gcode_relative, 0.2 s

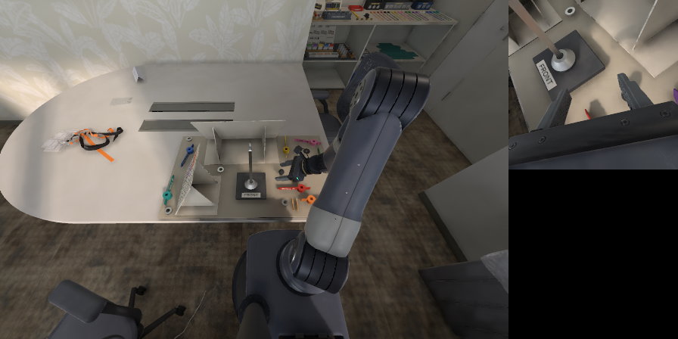R 444 29 116, 26 68 -68, 94 -35 1, 72. Base. Head 0 56. Camera 12 153 778, 56 0 -83, 0 -100 0

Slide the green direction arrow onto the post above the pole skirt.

G91 G1 X6.4 Y-23.0 Z1.5 A-1.0 B0.0 C-6.9 S69.3
